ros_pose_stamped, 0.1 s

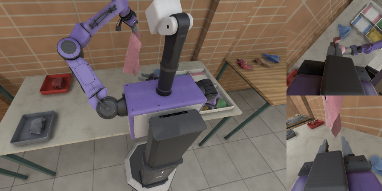R 468 -2 963, 66 74 -14, 74 -67 0, 44. L 549 28 1295, 40 -43 -81, -84 -52 -14, 6. Base. Camera -306 190 1667, 63 -17 -76, -23 -97 3
right_pose: {position: {x: 0.4681, y: -0.0018, z: 0.9627}, orientation: {x: -0.689, y: -0.307, z: -0.599, w: 0.268}}
right_gripper: {position: 0.0439}
left_pose: {position: {x: 0.5490, y: 0.0282, z: 1.2953}, orientation: {x: 0.820, y: -0.481, z: 0.297, w: 0.087}}
left_gripper: {position: 0.0059}
base: {forward: 0.0000, left: 0.0000, turn_left: 0.000}

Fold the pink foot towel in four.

right_pose: {position: {x: 0.4697, y: -0.0003, z: 0.9622}, orientation: {x: -0.693, y: -0.307, z: -0.597, w: 0.265}}
left_pose: {position: {x: 0.5490, y: 0.0283, z: 1.2953}, orientation: {x: 0.821, y: -0.481, z: 0.296, w: 0.087}}
left_gripper: {position: 0.0018}
base: {forward: 0.0002, left: 0.0000, turn_left: 0.000}
